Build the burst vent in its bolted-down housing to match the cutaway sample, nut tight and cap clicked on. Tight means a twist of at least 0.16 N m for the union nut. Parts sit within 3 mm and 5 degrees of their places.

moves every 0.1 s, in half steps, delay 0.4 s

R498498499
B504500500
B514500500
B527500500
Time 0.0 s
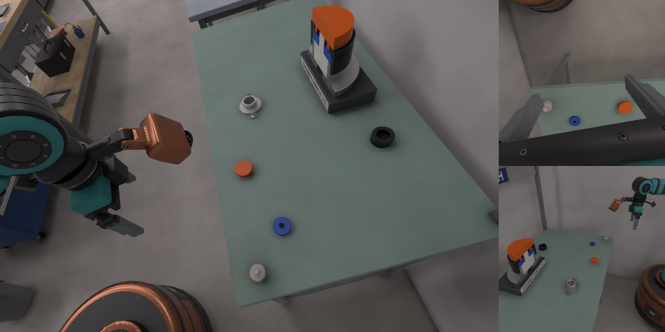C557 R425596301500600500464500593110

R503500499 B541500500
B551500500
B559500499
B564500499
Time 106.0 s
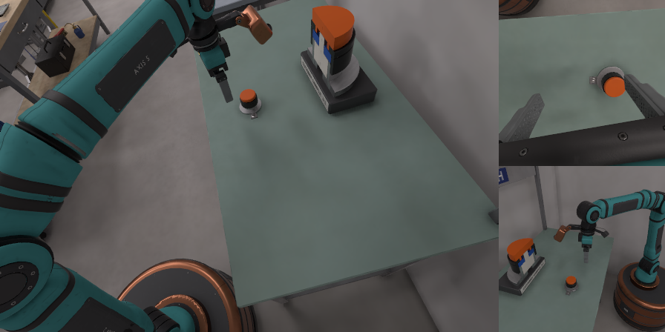C557 R461609390500600500463500593108

done
